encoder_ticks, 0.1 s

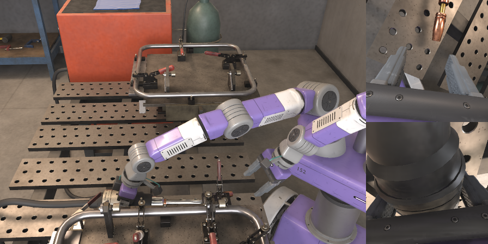R joints 17 76 -41 32 15 47 19, 637 -505 29, 25 -28 -93, 74 67 0, 89. L joints -30 48 19 122 74 -18 121, 333 -195 119, 26 -45 -86, -41 -85 32, 64. Torso joints 26. Camera 1073 171 916, -60 -55 -58, -67 74 0
2238,2909,1584,2410,2219,2583,2269,89,1708,2596,2259,3435,2887,1838,3421,64,26

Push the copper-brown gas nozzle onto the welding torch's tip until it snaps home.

2238,2909,1584,2410,2219,2583,2269,79,1708,2596,2259,3435,2887,1838,3421,64,26
